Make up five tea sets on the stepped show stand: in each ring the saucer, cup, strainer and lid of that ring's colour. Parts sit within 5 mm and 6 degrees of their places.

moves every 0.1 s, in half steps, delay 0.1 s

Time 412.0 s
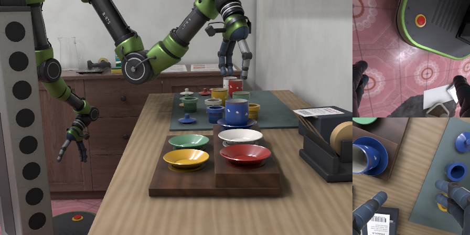C513 R542532546500600500460500592074t500454645i512544647m488544646e473532586 L374652719485595474445470422126t500575645i512426647m488426647e362544694

R510510636502472499500
R510510636503474501500
R512510635503474501500
R512510635500474500500
R512512635500474500500
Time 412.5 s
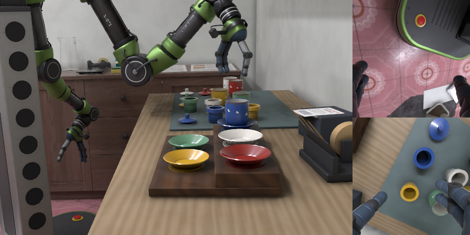C513 R544535574500600500444500583074t500454645i512544647m488544646e469535598 L374652719485595474445470422126t500575645i512426647m488426647e362544694

R512512635502474499500
R512510635503474501500
R511510633502472499500
R511510633502472499500
R512512635502474499500
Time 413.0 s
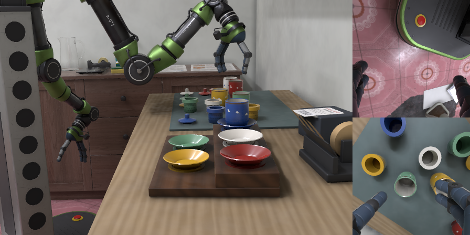C513 R548538607500600500427500568074t500454645i512544647m488544646e468536608 L374652719485595474445470422126t500575645i512426647m488426647e362544694

R512510635502474499500
R512510635500474500500
R512510635503472501500
R514510634503472501500
R512510635502474499500
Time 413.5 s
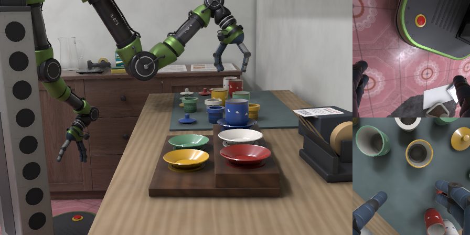C513 R551540634500600499415501553074t500454645i512544647m488544646e470533619 L374652719485595474445470422126t500575645i512426647m488426647e362544694

R512510635502474499500
R511510633502474499500
R513510632502472499500
R513510632502474499500
R513510629502474499500
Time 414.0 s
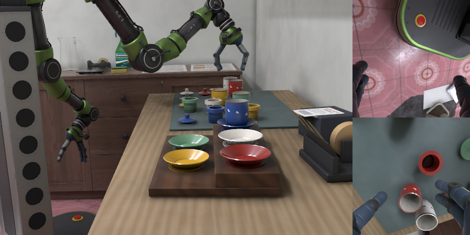C513 R554543665500600500406500534074t500454645i512544647m488544646e473528631 L374652720485595474445470422126t500575645i512426647m488426647e362544694

R512510620502476499500
R510508603502480499500
R507504578502484499500
R504502545
R501500519
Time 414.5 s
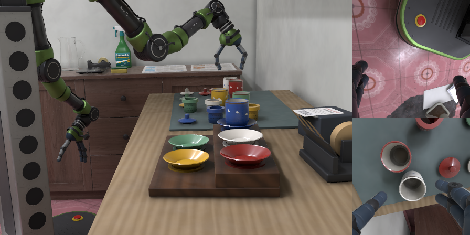C513 R556546693500600500401500516074t500454645i512544647m488544646e477520643 L374652720485595474445470422126t500575645i512426647m488426647e362544694

hold
hold
R498502497
R499524496
R499548496
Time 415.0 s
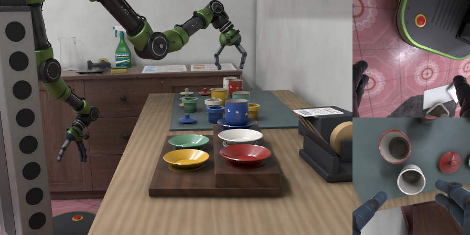C513 R557546696500600500401500514074t500454645i512544647m488544646e478519644 L374652719485595474445470422126t500575645i512426647m488426647e362544694

R499560496
R499558496
R498546497
R499532498
R499516498
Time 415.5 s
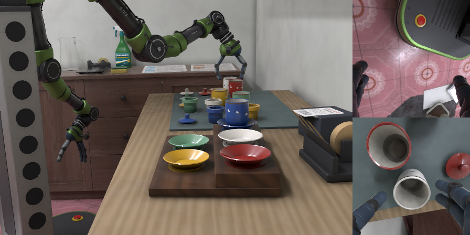C513 R557557695500600500401500514074t500454645i512544647m488544646e475522642 L374652720485595474445470422126t500575645i512426647m488426647e362544694

hold
hold
hold
Rt500505500i500496500m500496500
Rt500513500i500488500m500488500
Ri500488500m500488500
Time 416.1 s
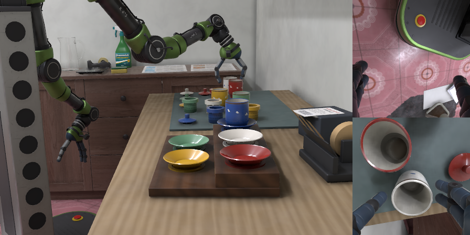C513 R557560695500600500401500514072t500455645i512544647m488544646e475522642 L374652720485595474445470422126t500575645i512426647m488426647e362544694

Rt500503500i500498500m500498500
Rt500504500i500497500m500497500
Rt500510498i500493499m500493499
Rt500517497i500487498m500487498
hold
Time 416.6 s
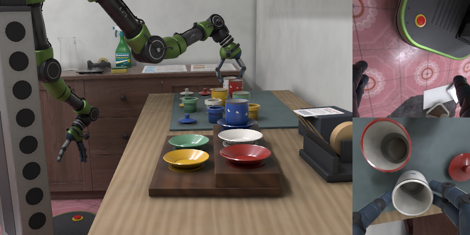C513 R557560695500600500401500514052t500466645i512535647m488535646e475522642 L374652720485595474445470422126t500575645i512426647m488426647e362544694

R497494499t500515497i500486498m500487498
R497476499
R500450500
R500418500i500486497
R501396497
